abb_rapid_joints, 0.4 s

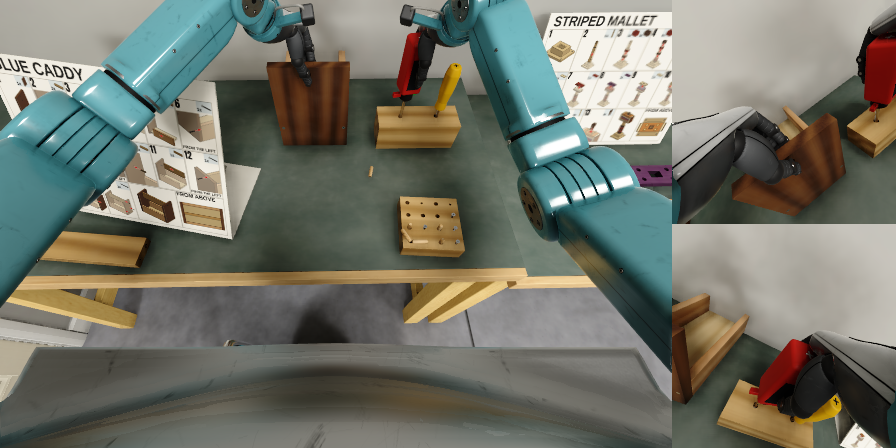R joints 61 10 -27 68 20 -77 35, 680 -154 981, 4 21 -98, 99 -16 1, 33, tips -3 24 121, 22 69 125, 6 75 126. L joints 73 12 -54 63 46 -66 38, 665 56 989, -4 -26 -97, -99 11 1, 11, tips 16 -29 125, 21 -55 124, 5 -55 123. Torso joints 327. Base. Head 0 62. Camera 125 0 1364, 47 0 -88, 0 -100 0
T_ROB_R: MoveAbsJ [60.6,9.9,-26.7,68.2,19.7,-76.9,34.8], vmax, fine, tool0;
T_ROB_R: g_MoveTo 32.8;
T_ROB_R: Set_thumb [-2.9,23.9,121.2];
T_ROB_R: Set_index [22.1,68.7,124.9];
T_ROB_R: Set_middle [6.4,74.8,126.1];
T_ROB_L: MoveAbsJ [72.9,12.5,-53.9,62.6,45.9,-66.0,38.2], vmax, fine, tool0;
T_ROB_L: g_MoveTo 10.6;
T_ROB_L: Set_thumb [16.1,-29.4,125.0];
T_ROB_L: Set_index [21.3,-55.3,123.8];
T_ROB_L: Set_middle [5.2,-54.7,123.1];
Set_torso [327.5];
Set_base [0.0,0.0,0.0];
Set_head [0.0,62.1];

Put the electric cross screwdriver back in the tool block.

T_ROB_R: MoveAbsJ [59.0,9.8,-26.9,67.7,19.0,-74.6,34.9], vmax, fine, tool0;
T_ROB_R: g_MoveTo 17.6;
T_ROB_R: Set_thumb [7.5,53.2,113.0];
T_ROB_R: Set_index [20.6,50.9,119.1];
T_ROB_R: Set_middle [5.8,62.2,122.7];
T_ROB_L: MoveAbsJ [73.0,12.5,-53.9,62.1,46.2,-65.6,37.4], vmax, fine, tool0;
T_ROB_L: g_MoveTo 0.3;
T_ROB_L: Set_thumb [18.0,-76.4,100.0];
T_ROB_L: Set_index [18.2,-23.6,103.1];
T_ROB_L: Set_middle [5.1,-46.7,118.7];
Set_base [0.0,-0.1,0.0];
